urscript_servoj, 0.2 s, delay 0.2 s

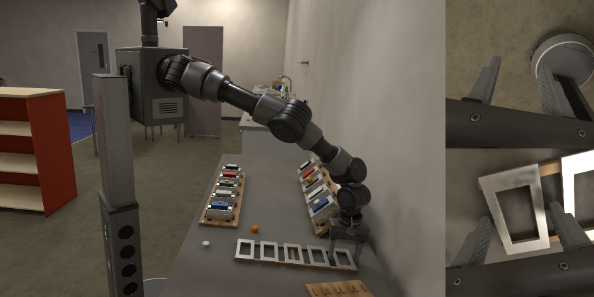R joints 63 58 -120 41 -41 25 38, 412 -705 24, 0 0 -100, -77 63 0, 68. L joints 102 74 -122 122 -70 -8 -44, 357 467 205, 0 0 -100, 2 -100 0, 45. Torso joints 928. Base. Camera -359 -1184 619, 51 81 -29, 85 -53 2
servoj([1.1068, 1.0078, -2.0924, 0.7142, -0.7107, 0.4438, 0.6675]) # right
rq_move(97) # right
servoj([1.7719, 1.2955, -2.1359, 2.1325, -1.2261, -0.1470, -0.7595]) # left
rq_move(151) # left
set_torso([0.928])
set_base([0.000, 0.000, 0.0000])

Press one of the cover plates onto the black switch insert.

servoj([1.0999, 1.0141, -2.0832, 0.7225, -0.6993, 0.4350, 0.6693]) # right
rq_move(148) # right
set_base([0.000, 0.000, 0.0005])
